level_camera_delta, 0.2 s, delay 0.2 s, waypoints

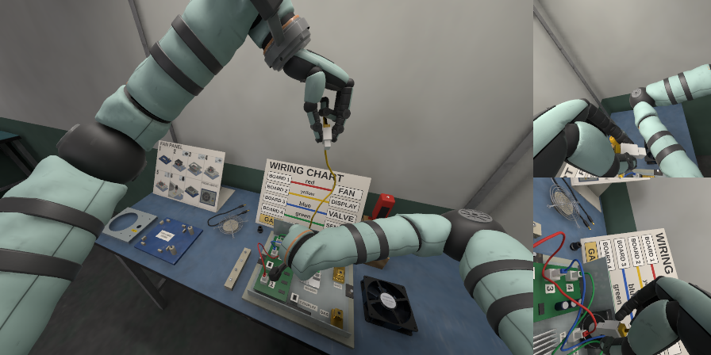R 102 450 309, 36 92 15, -17 -9 98, 13, tips 13 21 104, 13 57 105, 5 36 62. L 90 95 250, 7 94 -34, -98 0 -21, 0, tips 8 -29 104, 15 -46 105, 5 -38 53. Base. Camera 644, 0 57 82, 100 0 0

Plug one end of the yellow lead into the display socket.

R500499500500500500495t500505501i500497501m500500500 L500500500501499500501t508473488i504524487m500501501 B500500500
